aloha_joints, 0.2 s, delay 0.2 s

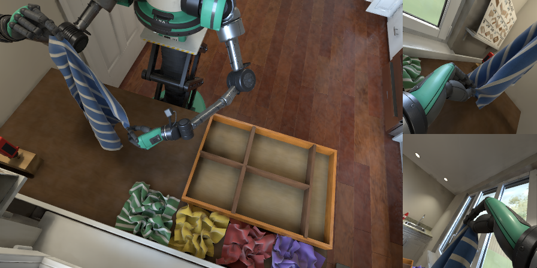R joints 58 22 -7 89 122 -62 -46, 523 -87 1320, 13 96 -26, 3 26 97, 0, tips 13 48 123, 22 44 123, 7 58 125, -10 43 56, -22 42 51. L joints 35 35 -38 88 107 -42 11, 529 22 925, -26 -91 -33, -96 27 0, 0, tips 14 -38 125, 22 -49 125, 4 -46 125, -13 -47 122, -28 -49 109. Torso joints 265. Base. Camera 901 366 1764, -47 -8 -88, -30 95 7
[0.616, 0.610, -0.662, 1.535, 1.869, -0.735, 0.185, 0.00, 0.014, -0.038, 0.125, 0.022, -0.049, 0.125, 0.004, -0.046, 0.125, -0.013, -0.047, 0.122, -0.028, -0.049, 0.109, 1.014, 0.389, -0.129, 1.559, 2.137, -1.083, -0.802, 0.00, 0.013, 0.048, 0.123, 0.022, 0.044, 0.123, 0.007, 0.058, 0.125, -0.010, 0.043, 0.056, -0.022, 0.042, 0.051, 0.265, 0.000, 0.000, 0.000]

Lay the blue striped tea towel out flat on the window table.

[0.623, 0.641, -0.682, 1.557, 1.876, -0.707, 0.198, 0.00, 0.020, -0.072, 0.108, 0.018, -0.030, 0.115, 0.006, -0.037, 0.120, -0.013, -0.047, 0.122, -0.028, -0.049, 0.109, 1.018, 0.389, -0.130, 1.558, 2.136, -1.082, -0.800, 0.00, 0.019, 0.074, 0.108, 0.018, 0.032, 0.117, 0.005, 0.043, 0.117, -0.010, 0.042, 0.056, -0.021, 0.041, 0.051, 0.264, 0.000, 0.000, 0.000]
